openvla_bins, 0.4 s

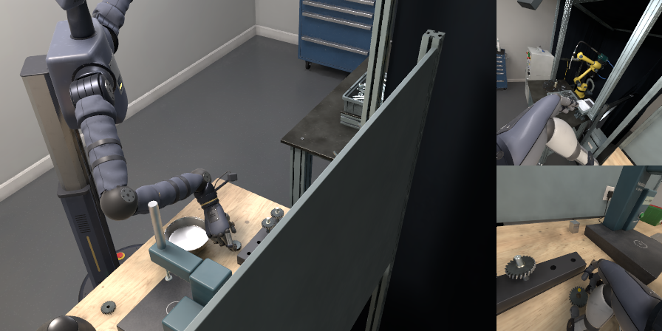R -40 236 1559, 46 67 58, 7 62 -78, 33, tips 16 14 109, 16 80 110, 6 44 74, -10 40 66, -22 39 60. L -189 -603 1526, 56 81 -15, -77 45 -44, 96, tips 15 12 123, 21 -106 124, 4 -106 125, -13 -107 122, -28 -104 102. Camera 1183, -4 -78 -62

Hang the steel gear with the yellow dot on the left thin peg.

128 134 132 126 127 129 88 128 128 128 128 128 128 128 128 128 128 128 128 128 128 128 128 128 128 128 128 128 255 128 128 128 128 128 128 128 128 128 128 128 128 128 128 128
